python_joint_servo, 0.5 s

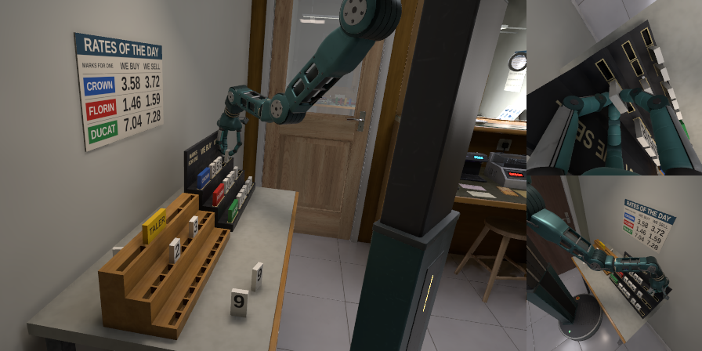R joints 9 39 61 -10 -58 -160, 659 -96 168, 7 5 -100, -90 43 -4, 10, tips 0 -11 151, 16 9 152, -9 5 150. Torso joints 844. Base. Camera -324 753 503, 64 -70 -31, -72 -69 7
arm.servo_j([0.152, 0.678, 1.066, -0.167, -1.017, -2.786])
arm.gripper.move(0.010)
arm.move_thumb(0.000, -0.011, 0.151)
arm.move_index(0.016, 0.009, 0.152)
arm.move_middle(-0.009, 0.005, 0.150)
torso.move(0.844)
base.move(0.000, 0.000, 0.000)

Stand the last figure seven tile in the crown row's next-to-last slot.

arm.servo_j([0.177, 0.628, 1.121, -0.104, -0.963, -2.794])
arm.gripper.move(0.000)
arm.move_thumb(0.000, -0.006, 0.148)
arm.move_index(0.004, 0.002, 0.146)
arm.move_middle(-0.003, 0.001, 0.147)
